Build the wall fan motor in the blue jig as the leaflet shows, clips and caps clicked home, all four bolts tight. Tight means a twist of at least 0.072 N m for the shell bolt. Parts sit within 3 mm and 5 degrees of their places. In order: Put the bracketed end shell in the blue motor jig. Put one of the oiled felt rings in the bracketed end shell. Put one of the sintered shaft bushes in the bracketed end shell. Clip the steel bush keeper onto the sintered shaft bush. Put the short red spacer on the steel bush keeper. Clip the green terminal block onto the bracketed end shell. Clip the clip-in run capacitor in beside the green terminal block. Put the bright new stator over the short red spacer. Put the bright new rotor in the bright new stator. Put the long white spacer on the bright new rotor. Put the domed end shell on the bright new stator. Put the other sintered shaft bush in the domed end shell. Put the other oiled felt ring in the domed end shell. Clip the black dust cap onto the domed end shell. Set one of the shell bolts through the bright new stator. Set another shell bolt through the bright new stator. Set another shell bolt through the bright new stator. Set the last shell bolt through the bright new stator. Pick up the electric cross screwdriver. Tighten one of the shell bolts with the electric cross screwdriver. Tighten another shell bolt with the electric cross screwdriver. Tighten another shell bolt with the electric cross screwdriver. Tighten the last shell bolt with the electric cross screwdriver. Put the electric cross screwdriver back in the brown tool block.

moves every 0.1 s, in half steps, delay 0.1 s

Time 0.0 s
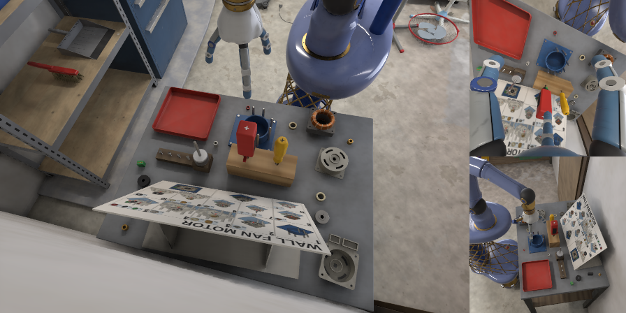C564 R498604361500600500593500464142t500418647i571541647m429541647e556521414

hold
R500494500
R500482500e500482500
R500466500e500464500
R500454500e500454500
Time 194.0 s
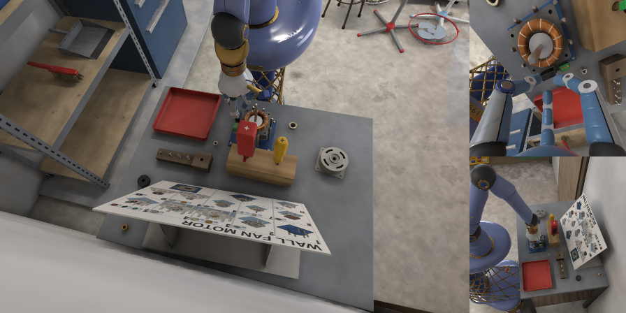C564 R492641362502600500409502459024t500480647i517510646m482510647e503507400

R453484491499460502500
R457484479500460500500
R466486468502462501500
R473490458501462503500
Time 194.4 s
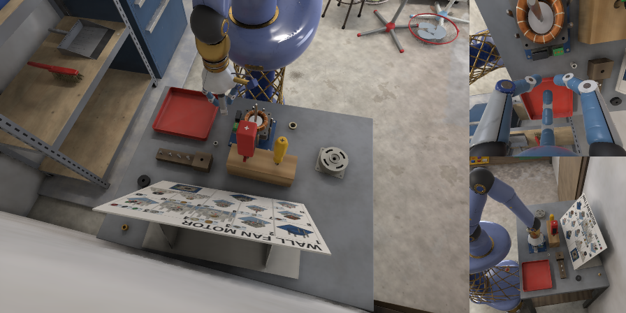C564 R483638361502600500422502437024t500480647i517510646m482510647e499507401

R478498450499462502500
R479512445499462502500
R481542449499466502500
R485570457499472502500
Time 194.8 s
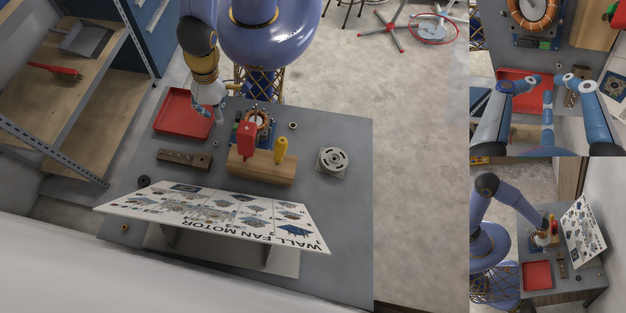C564 R477639349501600501445501416024t500480647i517510646m482510647e495512393

R492584473499482502500
R497584486
R501562496
R501538498
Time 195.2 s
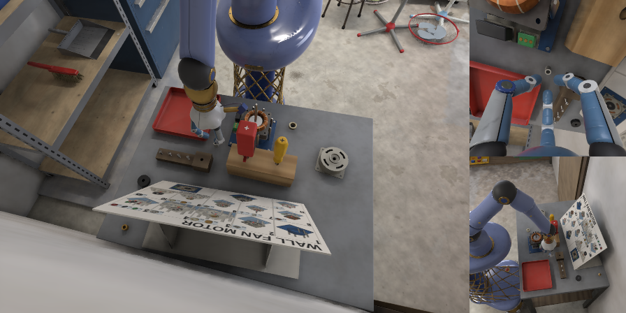C564 R476654345500600502455502411024t500480647i517510646m482510647e491521383

R500516500
hold
R500500500
hold
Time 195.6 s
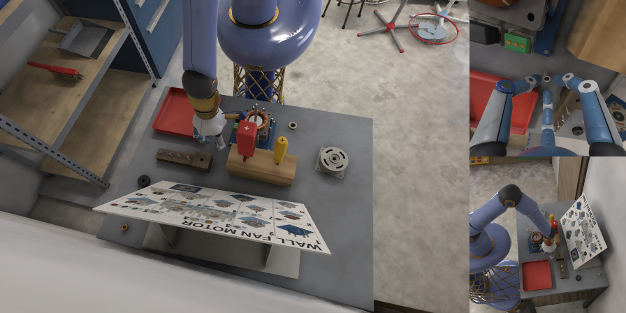C564 R476659344500600501455501411024t500480647i517510646m482510647e490524380

hold
R500514500
R499526502498500499500
R499530502
R499524502
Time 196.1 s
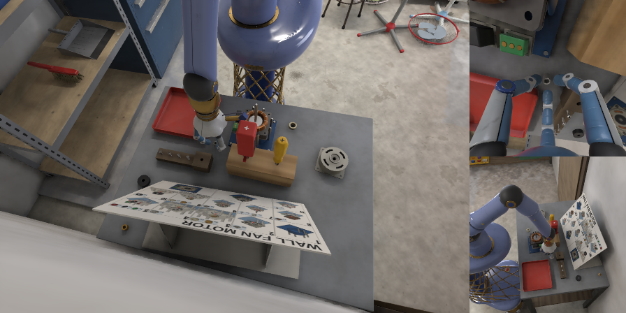C564 R476663344500600500454500411024t500480647i517510646m482510647e488527378

R502514501
R503506499
hold
R500500500
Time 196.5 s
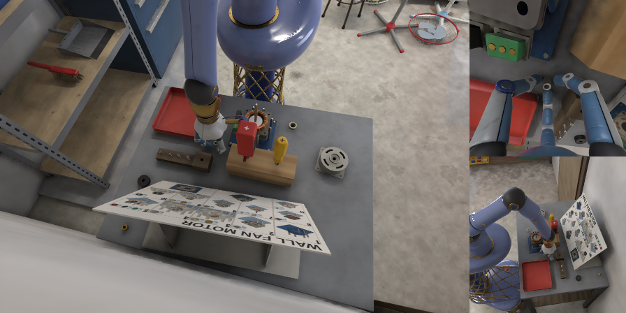C564 R476666344500600500454500411024t500480647i517510646m482510647e488529377

Rt500503500i498498500m503498500
Rt500505500i496497500m505497500
Rt500505500m505497500
Rt500505500i496498500m505497500
Rt500505500i496498500m505497500
